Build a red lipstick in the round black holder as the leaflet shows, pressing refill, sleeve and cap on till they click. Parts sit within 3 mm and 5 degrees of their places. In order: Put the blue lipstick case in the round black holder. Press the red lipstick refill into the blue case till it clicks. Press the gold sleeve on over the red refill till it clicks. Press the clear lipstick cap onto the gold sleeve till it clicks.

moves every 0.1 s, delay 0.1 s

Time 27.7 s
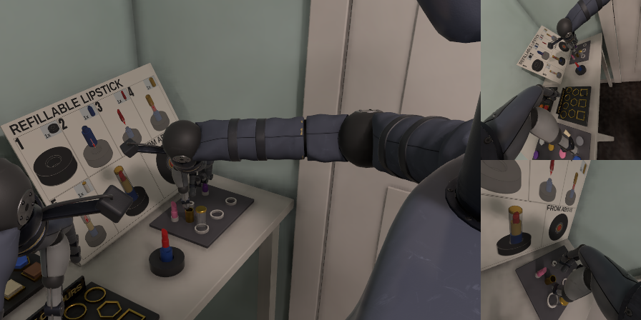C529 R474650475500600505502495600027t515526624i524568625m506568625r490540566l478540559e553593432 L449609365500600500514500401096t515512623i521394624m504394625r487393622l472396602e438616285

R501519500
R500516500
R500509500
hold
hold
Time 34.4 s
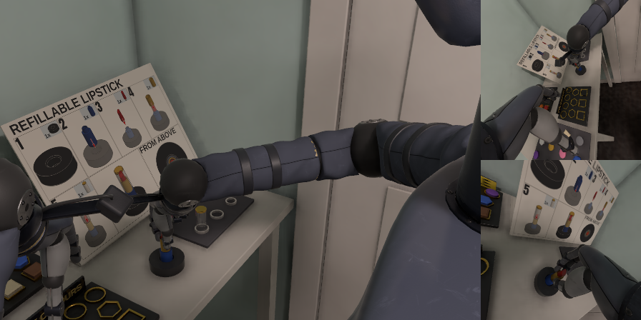C529 R466650441499600506464494593010t515535624i524560624m506559625r490543556l478542551e556597432 L449609364500600500514500401096t515512623i521394624m504394625r487393622l472396602e438616285

R500498500t500498500i500501500m500501500
R500497500t500498500i500503500m500503500
R499492500t500497500i500504500m500504500
R500486501t500492500i500508500m500508500r500499502l500499501
R501478504m500507500r500496504l501497503
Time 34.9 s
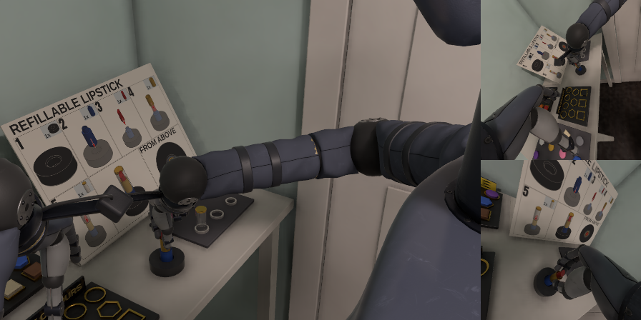C529 R466649441499600506464494593017t514531624i524563625m506563625r490543556l478542551e556596432 L449609365500600500514500401096t515512623i521394624m504394625r487393622l472396602e438616285

R504472508r500499505l500499503
R510477520500497500500t501498500m501502500r500499503l501499505
R517488531499495500500r499501504
R522498538499495500500l501499504
R523504540499494500500t500499500r500500503
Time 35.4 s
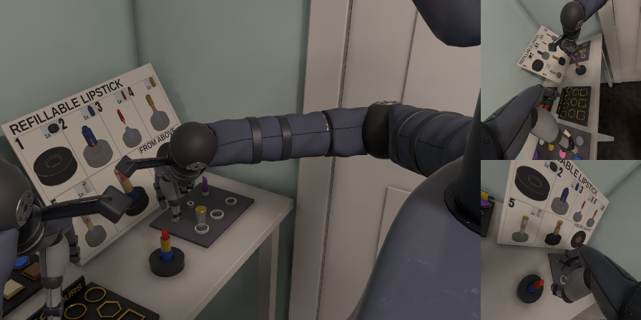C529 R470638449499600506460494592031t515524624i524570625m506570625r490541561l479540557e562590435 L449609364500600500514500401096t515512623i521394624m504394625r487393622l472396602e438616285

R522510537499494500500r500500502
R519515530500495500500r500500502l500500501
R512518518r500499501
R506517508500499501500r500499501
R502511503
